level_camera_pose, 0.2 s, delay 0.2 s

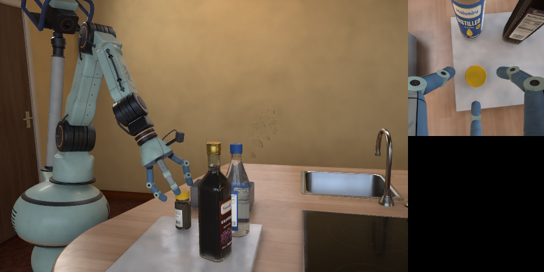R -82 288 898, 48 85 -19, -71 26 -65, 76, tips 0 -46 147, 40 23 147, -40 23 147. Camera 1320, 0 16 99, 100 2 0
R479572474548585481429526435076t500500500i500500500m500500500

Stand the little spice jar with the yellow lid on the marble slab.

R470552478561575476434533432077m500499500
